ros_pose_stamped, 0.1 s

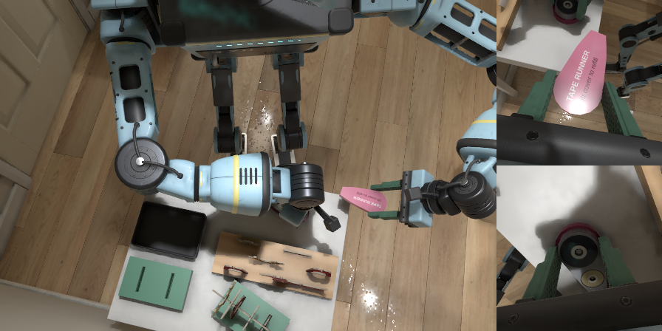R 443 75 802, 0 0 -100, 81 -59 0, 44. L 447 246 861, -17 -68 -71, -97 25 0, 52. Base. Camera 681 -19 1819, -33 -2 -94, 6 100 -4
right_pose: {position: {x: 0.4431, y: 0.0754, z: 0.8021}, orientation: {x: 0.891, y: 0.455, z: -0.002, w: 0.000}}
right_gripper: {position: 0.0442}
left_pose: {position: {x: 0.4475, y: 0.2457, z: 0.8606}, orientation: {x: 0.568, y: -0.729, z: 0.234, w: 0.302}}
left_gripper: {position: 0.0523}
base: {forward: 0.0000, left: 0.0000, turn_left: 0.000}

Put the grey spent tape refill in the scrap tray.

right_pose: {position: {x: 0.4441, y: 0.0752, z: 0.8041}, orientation: {x: 0.890, y: 0.455, z: -0.001, w: 0.000}}
right_gripper: {position: 0.0381}
left_pose: {position: {x: 0.4475, y: 0.2456, z: 0.8607}, orientation: {x: 0.568, y: -0.729, z: 0.234, w: 0.302}}
left_gripper: {position: 0.0425}
